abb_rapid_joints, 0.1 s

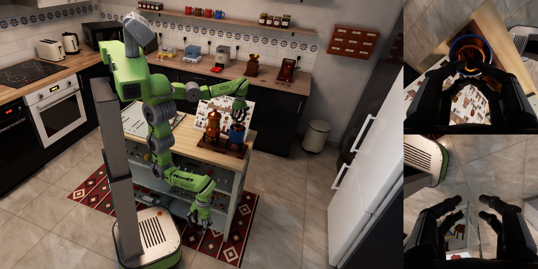R joints 71 -1 -8 125 107 156 104, 151 -499 71, -9 -4 -100, 43 -90 0, 31, tips 18 -24 147, 18 23 146, -18 24 147, -18 -24 146. L joints -15 57 15 33 135 131 151, 669 19 241, 0 -3 -100, -100 -6 0, 14, tips 19 15 146, 18 -16 146, -18 -5 146, -18 4 146. Torso joints 812. Base. Camera -207 -1132 1109, 39 72 -58, 90 -44 6
T_ROB_R: MoveAbsJ [70.7,-0.8,-7.6,125.1,106.8,155.5,104.3], vmax, fine, tool0;
T_ROB_R: g_MoveTo 31.0;
T_ROB_R: Set_thumb [18.3,-23.6,146.5];
T_ROB_R: Set_index [18.4,23.4,146.3];
T_ROB_R: Set_middle [-18.4,23.9,146.8];
T_ROB_R: Set_ring [-18.4,-23.6,146.4];
T_ROB_L: MoveAbsJ [-15.0,57.0,14.6,32.6,134.9,130.8,151.5], vmax, fine, tool0;
T_ROB_L: g_MoveTo 14.4;
T_ROB_L: Set_thumb [18.8,14.7,145.7];
T_ROB_L: Set_index [18.4,-15.7,145.7];
T_ROB_L: Set_middle [-18.4,-5.2,145.6];
T_ROB_L: Set_ring [-18.4,4.0,145.6];
Set_torso [812.0];
Set_base [0.0,0.0,0.0];

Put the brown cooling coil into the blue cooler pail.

T_ROB_R: MoveAbsJ [70.8,-0.8,-7.6,125.1,106.9,155.5,104.3], vmax, fine, tool0;
T_ROB_R: g_MoveTo 30.8;
T_ROB_R: Set_thumb [18.3,-23.2,146.5];
T_ROB_R: Set_index [18.4,22.7,146.2];
T_ROB_R: Set_middle [-18.4,23.8,146.9];
T_ROB_R: Set_ring [-18.4,-23.9,146.5];
T_ROB_L: MoveAbsJ [-15.0,56.4,11.8,33.8,137.5,126.8,153.9], vmax, fine, tool0;
T_ROB_L: g_MoveTo 0.0;
T_ROB_L: Set_thumb [18.8,-14.3,129.7];
T_ROB_L: Set_index [18.4,25.8,119.5];
T_ROB_L: Set_middle [-18.4,33.3,116.3];
T_ROB_L: Set_ring [-18.4,-34.0,115.6];
Set_base [0.0,0.1,0.0];
